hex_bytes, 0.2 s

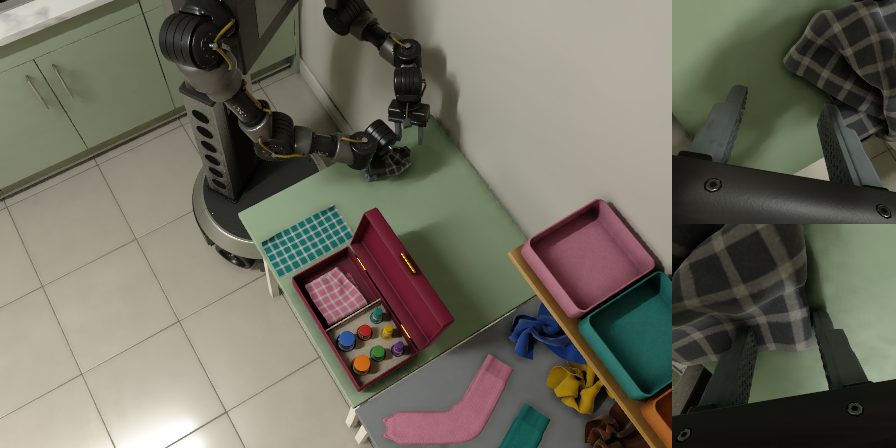R 160 1739 942, -6 100 4, 20 5 -98, 43. L 274 1656 1008, 15 95 -28, -92 23 31, 54. Base. Camera 1753, 3 91 40, 100 -3 0

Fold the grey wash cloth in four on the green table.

8007FF8007EE808801A31800800800800800800826800800800
